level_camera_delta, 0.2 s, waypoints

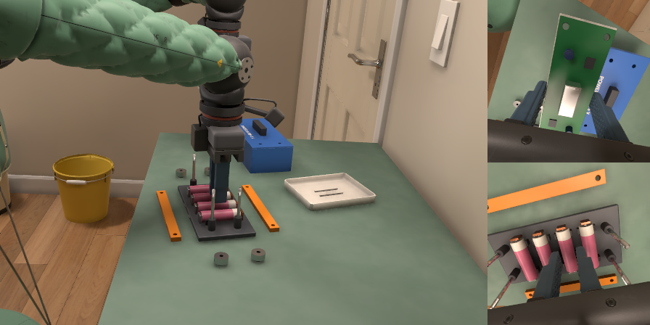R -17 368 775, 0 100 0, 28 0 -96, 21. L -32 283 1076, 0 100 0, 96 1 29, 57. Camera 416, 3 38 93, 100 -7 0

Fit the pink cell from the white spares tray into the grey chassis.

R500499500500498500500 L500500500500500500497
